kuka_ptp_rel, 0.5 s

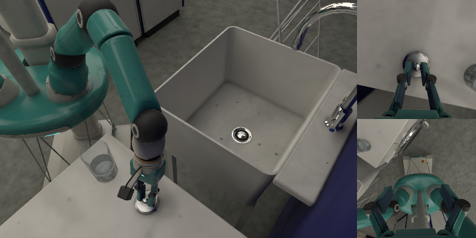R joints -48 28 57 -14 110 45, 371 16 644, 0 0 -100, 0 -100 0, 96. L joints 27 31 78 -2 52 -62, 554 433 331, 26 -17 -95, -55 -84 0, 19. Torso joints 468. Camera 811 516 980, -61 3 -79, 10 99 -4

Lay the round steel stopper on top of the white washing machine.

R: PTP_REL {A1 -0.01, A2 -0.05, A3 0.10, A4 0.00, A5 -0.06, A6 0.02}
L: PTP_REL {A1 0.08, A2 -0.17, A3 0.37, A4 0.13, A5 -0.27, A6 -0.17}
L: GRIP(44.2)
